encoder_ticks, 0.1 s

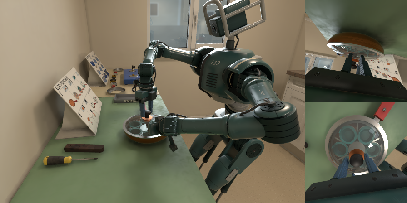R joints 105 4 -105 85 -73 78 -58, 438 49 118, 0 0 -100, -72 -70 0, 48. L joints 90 69 -113 116 -39 29 -74, 413 144 82, 17 -83 -53, 98 21 0, 22. Torso joints 380. Base. Camera 522 859 514, -13 -91 -38, -99 14 0
3244,2098,854,3010,1214,2939,1393,48,3077,2838,762,3366,1600,2380,1204,22,380,0,0,2048

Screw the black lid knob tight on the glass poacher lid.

3228,2098,873,3007,1196,2954,1073,48,3077,2835,758,3365,1595,2377,1207,22,380,0,0,2048
